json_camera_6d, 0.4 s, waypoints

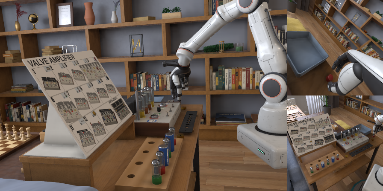R 192 6 1622, 7 98 20, -15 -19 97, 49, tips 21 30 177, 33 100 178, 9 100 178, -14 57 93, -30 55 85. Base. Camera 1178, -6 -98 -20
{"arm": {"position": [0.192, 0.006, 1.622], "rotation": [-0.987, 0.093, -0.132, -0.147, -0.186, 0.971], "gripper": 0.049, "thumb": [0.021, 0.030, 0.177], "index": [0.033, 0.100, 0.178], "middle": [0.009, 0.100, 0.178], "ring": [-0.014, 0.057, 0.093], "little": [-0.030, 0.055, 0.085]}, "base": [0.000, 0.000, 0.000]}

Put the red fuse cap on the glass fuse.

{"arm": {"position": [0.193, 0.011, 1.623], "rotation": [-0.987, 0.092, -0.132, -0.147, -0.189, 0.971], "gripper": 0.042, "thumb": [0.021, 0.033, 0.177], "index": [0.033, 0.098, 0.178], "middle": [0.009, 0.097, 0.178], "ring": [-0.014, 0.057, 0.093], "little": [-0.030, 0.055, 0.085]}, "base": [0.000, 0.000, 0.000]}
